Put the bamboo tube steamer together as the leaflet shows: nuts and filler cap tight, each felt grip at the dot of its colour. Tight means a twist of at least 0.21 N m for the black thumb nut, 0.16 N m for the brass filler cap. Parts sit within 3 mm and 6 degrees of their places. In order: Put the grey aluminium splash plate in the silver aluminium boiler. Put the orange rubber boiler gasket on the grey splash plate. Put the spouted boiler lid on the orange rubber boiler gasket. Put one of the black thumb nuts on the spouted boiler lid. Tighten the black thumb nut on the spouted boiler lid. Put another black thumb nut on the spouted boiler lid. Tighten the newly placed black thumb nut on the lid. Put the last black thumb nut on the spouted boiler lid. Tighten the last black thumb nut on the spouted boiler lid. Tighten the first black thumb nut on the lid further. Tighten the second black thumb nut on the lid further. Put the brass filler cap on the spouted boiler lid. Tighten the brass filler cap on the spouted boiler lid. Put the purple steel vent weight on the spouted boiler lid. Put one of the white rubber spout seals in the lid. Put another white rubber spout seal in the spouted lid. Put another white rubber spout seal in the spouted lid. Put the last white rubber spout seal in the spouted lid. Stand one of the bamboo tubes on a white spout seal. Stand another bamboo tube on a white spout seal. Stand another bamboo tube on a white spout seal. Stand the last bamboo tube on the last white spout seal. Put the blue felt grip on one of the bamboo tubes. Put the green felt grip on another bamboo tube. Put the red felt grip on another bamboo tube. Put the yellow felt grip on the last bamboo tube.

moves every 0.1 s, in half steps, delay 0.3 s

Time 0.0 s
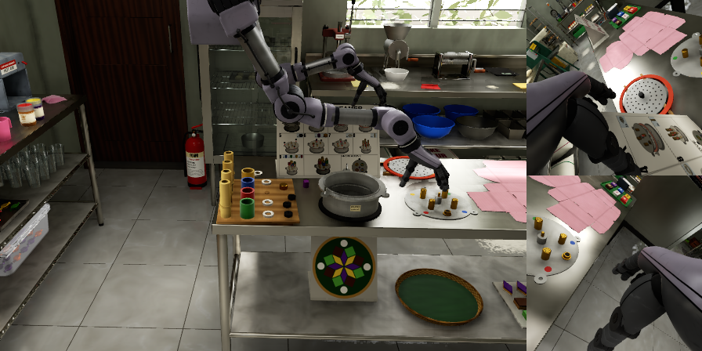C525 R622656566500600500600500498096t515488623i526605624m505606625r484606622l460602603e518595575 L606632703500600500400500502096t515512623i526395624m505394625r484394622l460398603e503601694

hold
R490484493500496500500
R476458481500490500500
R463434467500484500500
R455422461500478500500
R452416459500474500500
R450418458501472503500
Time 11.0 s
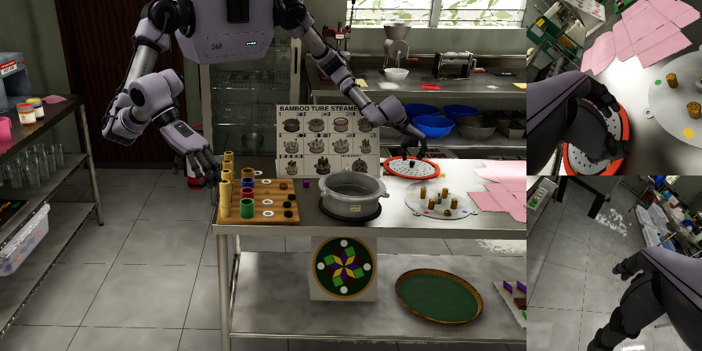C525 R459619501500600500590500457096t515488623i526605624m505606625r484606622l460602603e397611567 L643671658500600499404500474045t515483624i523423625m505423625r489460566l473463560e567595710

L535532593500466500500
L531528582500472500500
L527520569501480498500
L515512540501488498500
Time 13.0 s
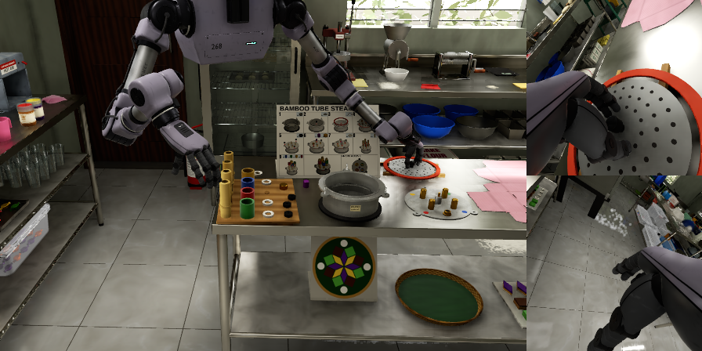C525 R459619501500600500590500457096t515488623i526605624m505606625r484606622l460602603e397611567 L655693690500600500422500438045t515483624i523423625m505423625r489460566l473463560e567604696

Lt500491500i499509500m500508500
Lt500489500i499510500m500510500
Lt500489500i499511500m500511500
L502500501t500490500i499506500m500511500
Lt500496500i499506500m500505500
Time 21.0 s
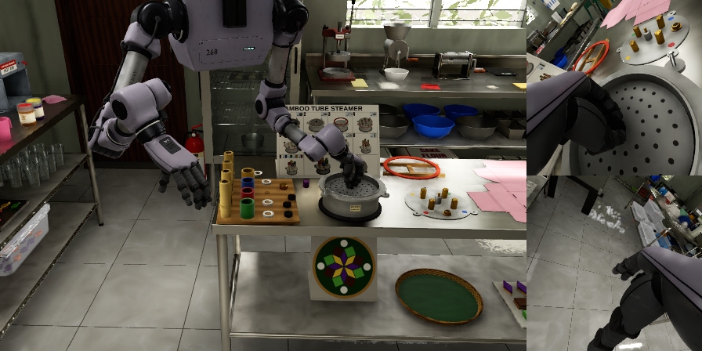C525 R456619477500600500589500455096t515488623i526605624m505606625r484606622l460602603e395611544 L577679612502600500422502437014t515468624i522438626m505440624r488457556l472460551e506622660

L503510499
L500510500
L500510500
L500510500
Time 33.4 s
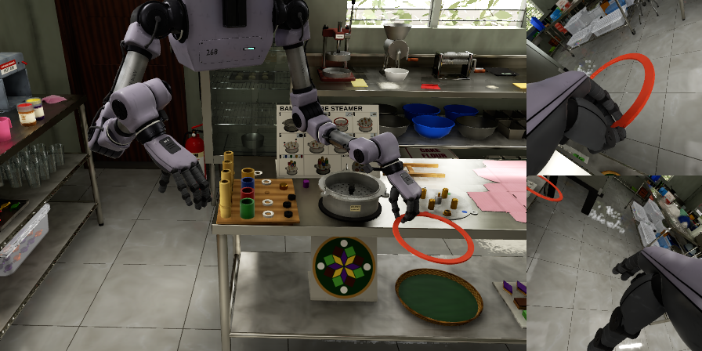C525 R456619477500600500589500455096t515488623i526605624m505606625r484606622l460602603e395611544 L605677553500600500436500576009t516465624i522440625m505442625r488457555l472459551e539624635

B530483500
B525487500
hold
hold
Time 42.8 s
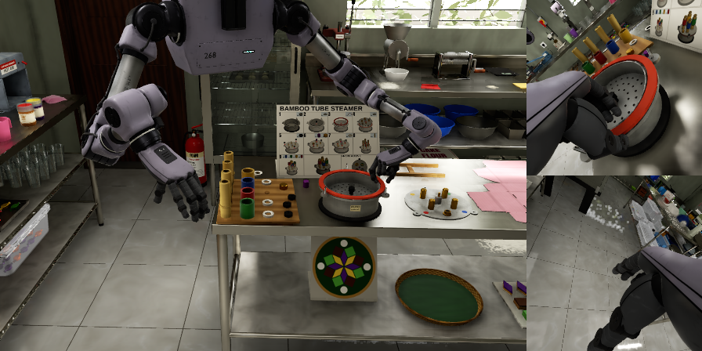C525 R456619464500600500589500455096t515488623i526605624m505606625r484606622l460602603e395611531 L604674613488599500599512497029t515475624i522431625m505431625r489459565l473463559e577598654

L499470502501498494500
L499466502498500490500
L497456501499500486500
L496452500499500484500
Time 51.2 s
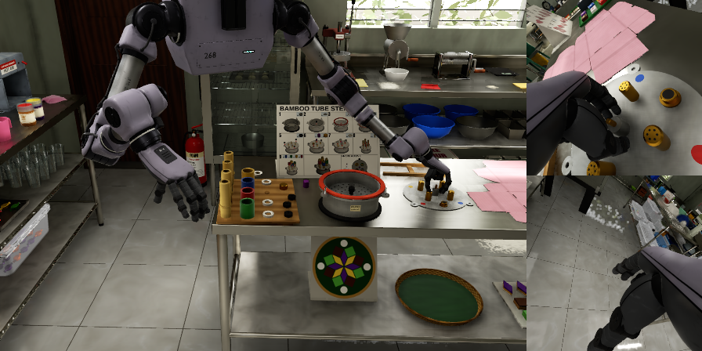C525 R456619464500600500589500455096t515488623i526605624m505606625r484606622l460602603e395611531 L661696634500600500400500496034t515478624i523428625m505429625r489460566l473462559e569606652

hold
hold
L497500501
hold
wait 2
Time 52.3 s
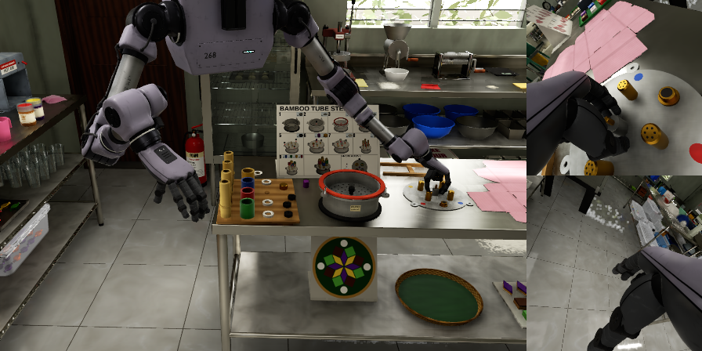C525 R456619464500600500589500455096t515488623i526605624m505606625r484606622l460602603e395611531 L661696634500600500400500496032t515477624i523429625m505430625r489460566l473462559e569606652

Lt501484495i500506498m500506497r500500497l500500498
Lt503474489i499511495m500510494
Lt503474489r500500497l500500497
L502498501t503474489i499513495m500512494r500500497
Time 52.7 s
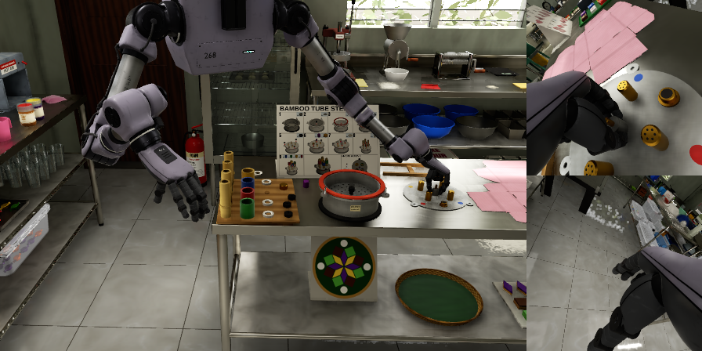C525 R456619464500600500589500455096t515488623i526605624m505606625r484606622l460602603e395611531 L661696634500600500400500496019t515471625i522437625m505437625r489460566l473462559e569606652

Ll500500498
Lr500500497l500500498
Lr500499497l500500498
L502498501l500500498
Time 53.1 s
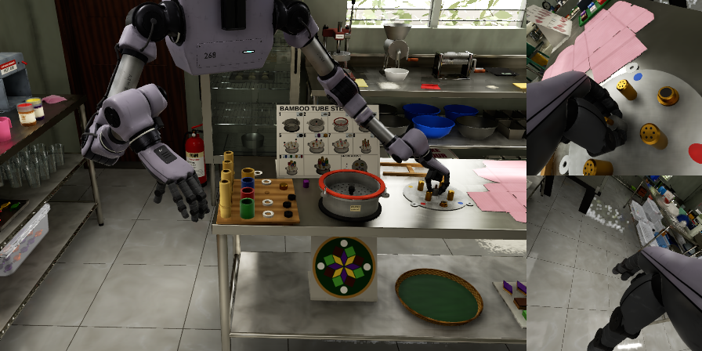C525 R456619464500600500589500455096t515488623i526605624m505606625r484606622l460602603e395611531 L661696634500600500400500496016t515468624i522437625m505438624r489460561l473462556e569606652

Lr500499497l500499498
L502496501
L502484501
L502468501r500499499l500499498
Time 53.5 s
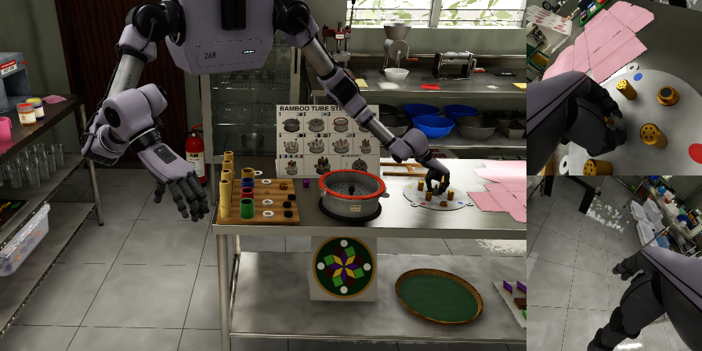C525 R456619464500600500589500455096t515488623i526605624m505606625r484606622l460602603e395611531 L661696634500600500400500496016t515468624i522437625m505438624r488459558l473462554e569606652

L504450500
L506432501
L504422500
L503424499
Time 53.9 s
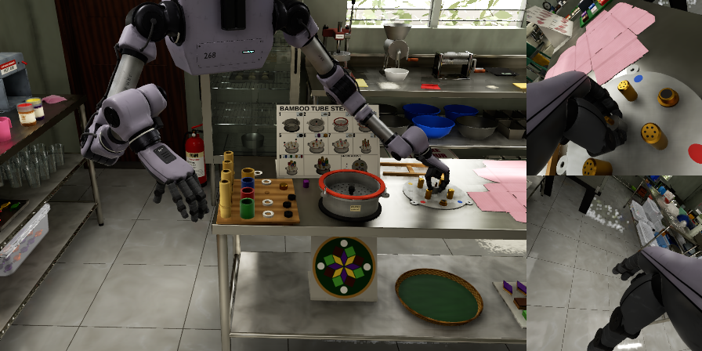C525 R455619464500600500589500455096t515488623i526605624m505606625r484606622l460602603e395611531 L661691634500600500400500496016t515468624i522437625m505438624r488458556l472461551e569603658

L502452496
L502480496
hold
L502494501
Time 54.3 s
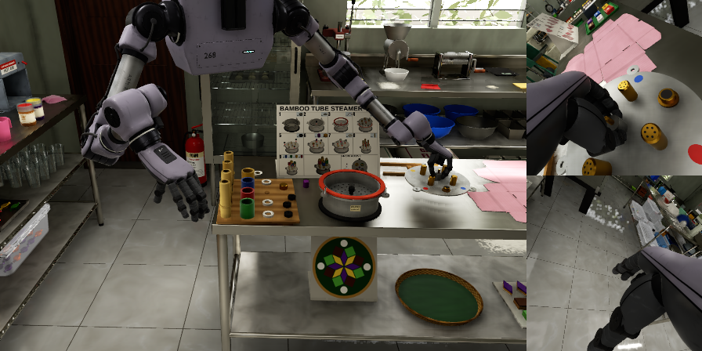C525 R456619465500600500589500455096t515488623i526605624m505606625r484606622l460602603e395611531 L661678634500600500400500496016t515468623i522437625m505437624r488457556l472461551e572593669

hold
B499500500
B490502500
B476504500
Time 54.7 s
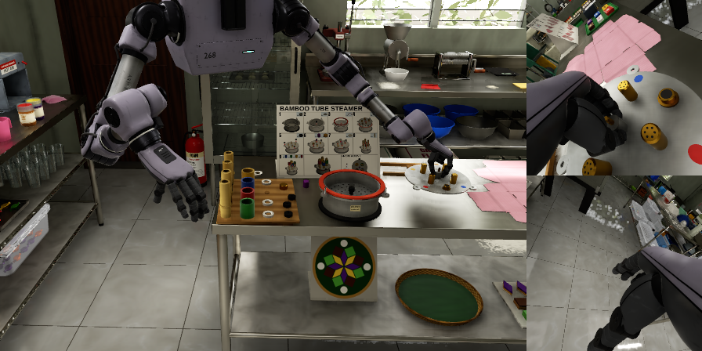C525 R456619464500600500589500455096t515488623i526605624m505606625r484606622l460602603e395611531 L661678634500600500400500496016t515468623i522437625m505437624r488457556l472461551e572592669

B461507500
B451508500
B450508500
B457507500
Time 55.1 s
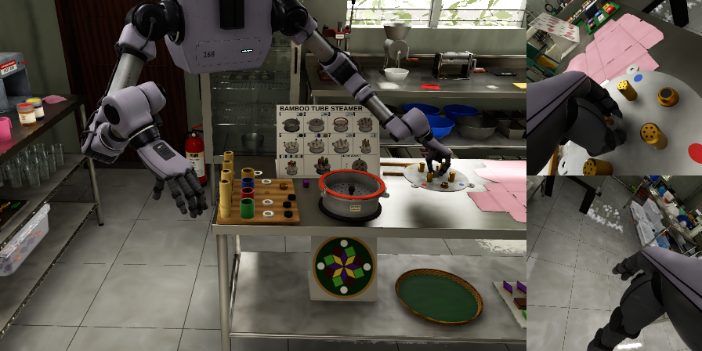C525 R454618470500600500589500455096t515488623i526605624m505606625r484606622l460602603e393611535 L659678639500600500400500496016t515468623i522437625m505437624r488457556l472461551e571592673

B472504500
hold
hold
hold
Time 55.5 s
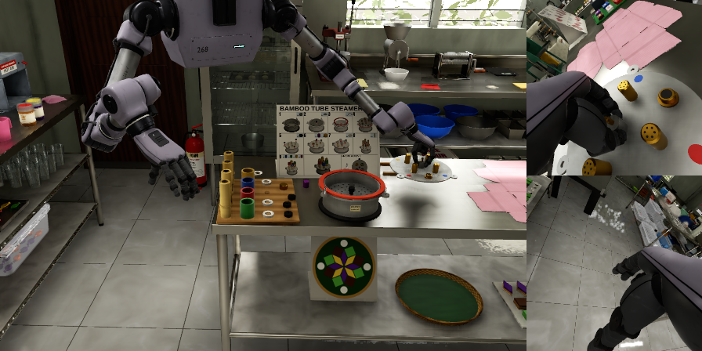C525 R447619489500600500589500455096t515488623i526605624m505606625r484606622l460602603e387611554 L652678659500600500400500496016t515468624i522437625m505437624r488457556l472461551e565592692

hold
hold
hold
hold
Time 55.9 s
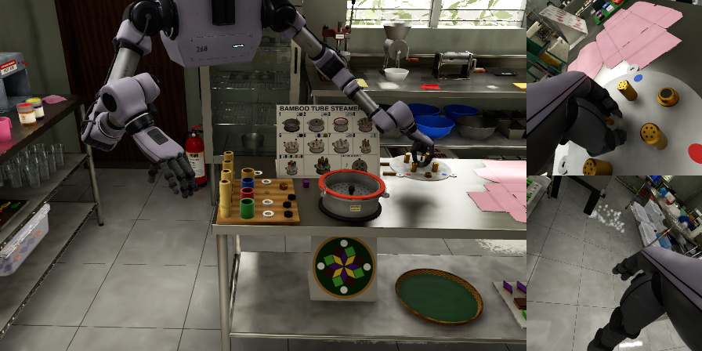C525 R447618489500600500589500455096t515488623i526605624m505606625r484606622l460602603e386611556 L652678659500600500400500496016t515468623i522437625m505437624r488457556l472461551e564592694

hold
L493462496
L481432488
L459424471500502500500
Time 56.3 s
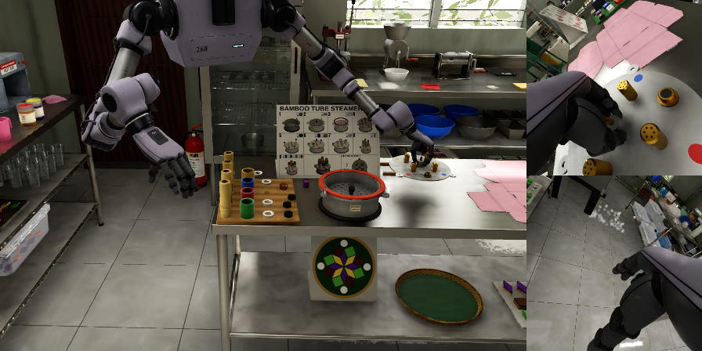C525 R447619489500600500589500455096t515488623i526605624m505606625r484606622l460602603e386611556 L652678659500600500400500496016t515468623i522437625m505437624r488457556l472461551e564592694

L434442454498502499500
L411462442497502501500
L409476441
L413482445499502502500
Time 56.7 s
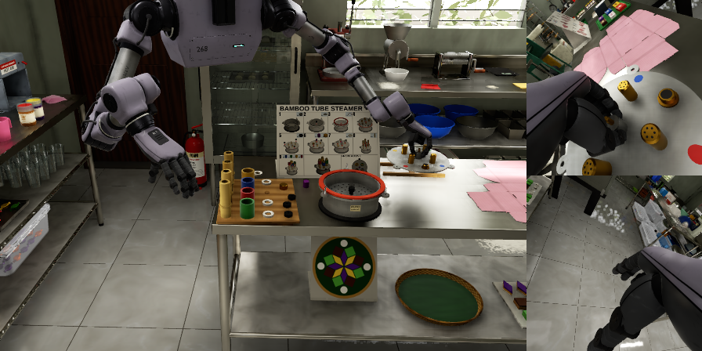C525 R447619490500600500589500455096t515488623i526605624m505606625r484606622l460602603e386611556 L644666654501600500400501497016t515468623i522437625m505437624r488457556l472461551e570574704

L415484446
L410486444497502501500
L407486440497502501500
L406486439498504499500
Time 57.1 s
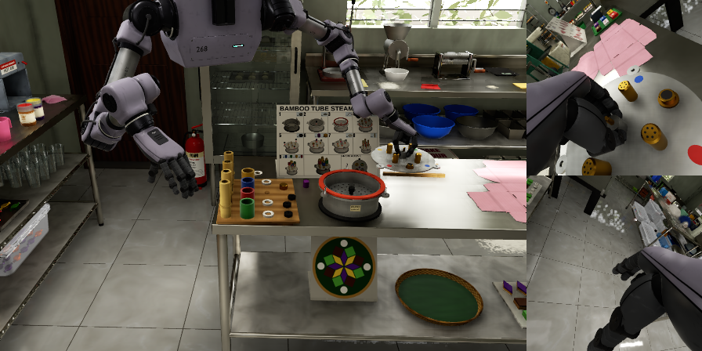C525 R447619490500600500589500455096t515488623i526605624m505606625r484606622l460602603e386611556 L625662642501600499400501498016t515468623i522437625m505437624r488457556l472461551e568572706

L406486439
L407486440498502499500
L407484440497502501500
L409488441497502501500
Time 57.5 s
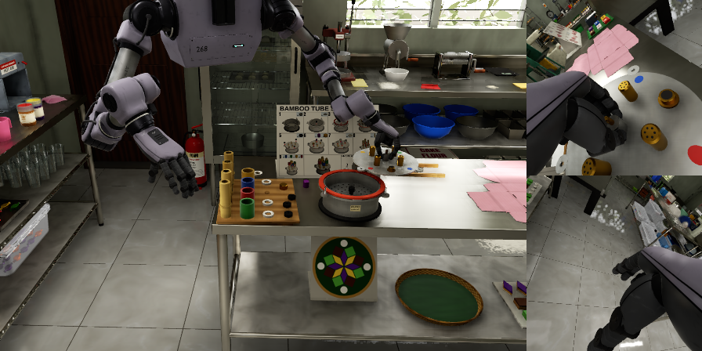C525 R447619490500600500589500455096t515488623i526605624m505606625r484606622l460602603e386611556 L605660630502600498400502499016t515468623i522437625m505437624r488457556l472461551e549594706

L416494445
L427504450498502499500
L439514461
L463524476
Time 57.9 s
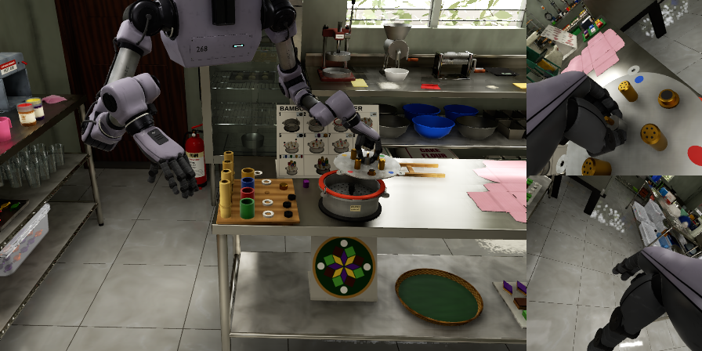C525 R447619490500600500589500455096t515488623i526605624m505606625r484606622l460602603e386611556 L586658618502600497400502500016t515468623i522437625m505437624r488457556l472461551e521615692

L481530488
L496518495
L500504500
hold
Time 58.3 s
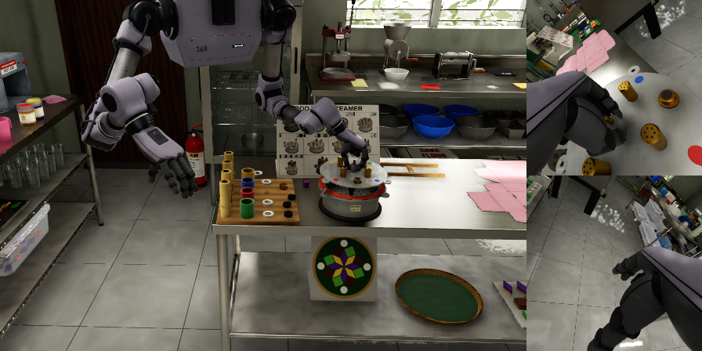C525 R447619490500600500589500455096t515488623i526605624m505606625r484606622l460602603e386611556 L577664612502600497400502501016t515468623i522437625m505437624r488457556l472461551e504620681

hold
hold
hold
L503494499
hold
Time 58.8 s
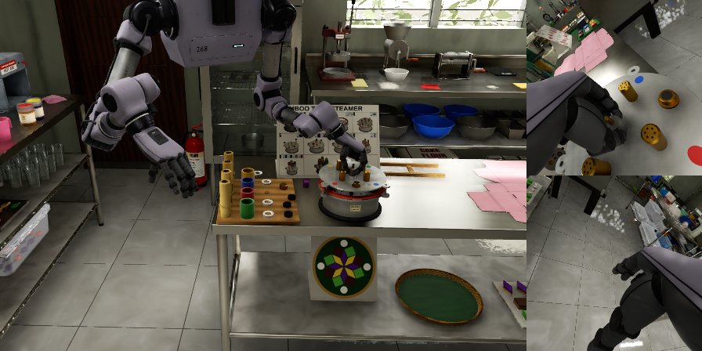C525 R447619490500600500589500455096t515488623i526605624m505606625r484606622l460602603e386611556 L577665612502600496400502501016t515468623i522437625m505437624r488457556l472461551e504620681

L504494497
hold
hold
hold
L499494502498500499500
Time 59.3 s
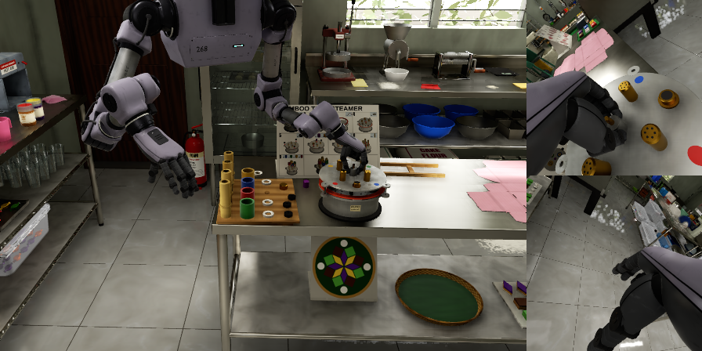C525 R447619490500600500589500455096t515488623i526605624m505606625r484606622l460602603e386611556 L577665611502600496400502501016t515468623i522437625m505437624r488457556l472461551e504620681

L499494502496500500500
L496496503
L499500502498500499500
L500504500
L500508500
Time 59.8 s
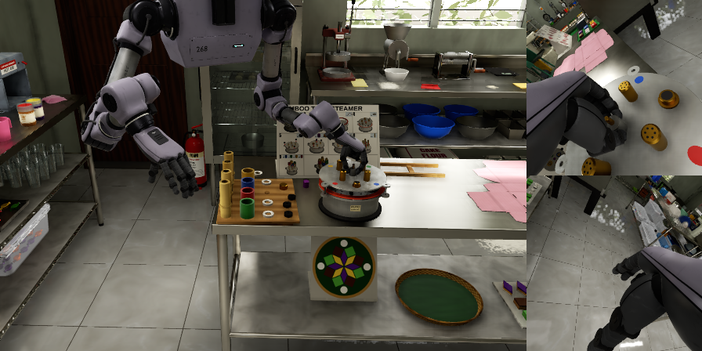C525 R447619490500600500589500455096t515488623i526605624m505606625r484606622l460602603e386611556 L577665612502600495400502501016t515468623i522437625m505437624r488457556l472461551e504620682

L500506500
L500506500
L500508500
L500508500
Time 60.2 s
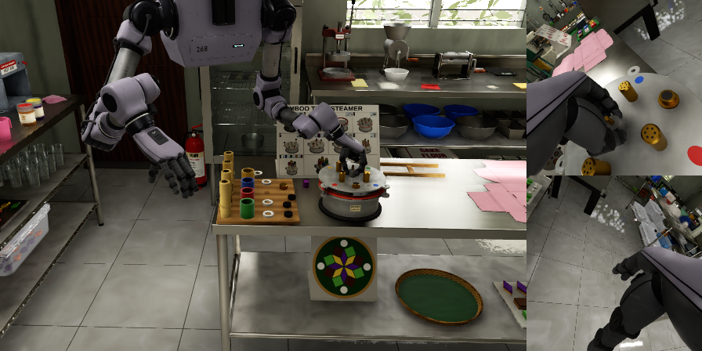C525 R447619490500600500589500455096t515488623i526605624m505606625r484606622l460602603e386611556 L577667612503600494400503501015t515468623i522437625m505437624r488457556l472461551e503620682

L501506498
L501506498
L500506500
L502506501
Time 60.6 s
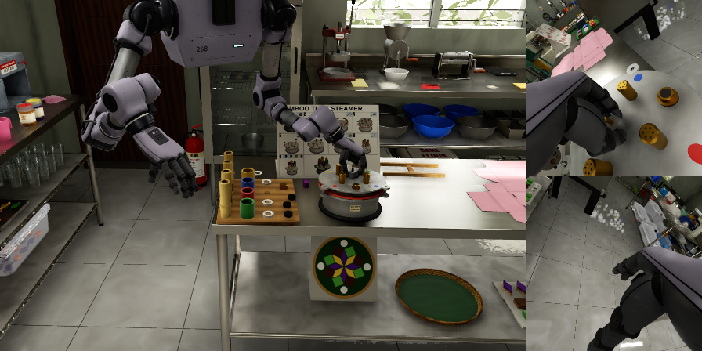C525 R447619490500600500589500455096t515488623i526605624m505606625r484606622l460602603e386611556 L577669612502600494400503501015t515468623i522437625m505437625r488457556l472461551e503620682

L502504501
hold
L500496500t502475490i499514495m500514494l500499500
hold
